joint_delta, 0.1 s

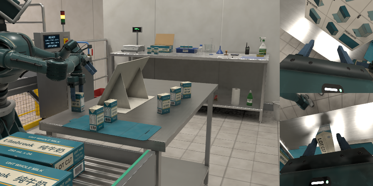R joints 79 27 -85 109 -100 93 -69, 394 -60 79, 0 0 -100, 49 87 0, 64. L joints 60 48 -53 127 47 -90 -126, 488 169 181, 63 -11 -77, -17 -99 0, 78. Torso joints 456. Base. Camera 483 -1673 471, 15 96 -23, 99 -16 0

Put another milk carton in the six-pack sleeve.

R489501491497486489502496 L499501501500500501500500 B500500500
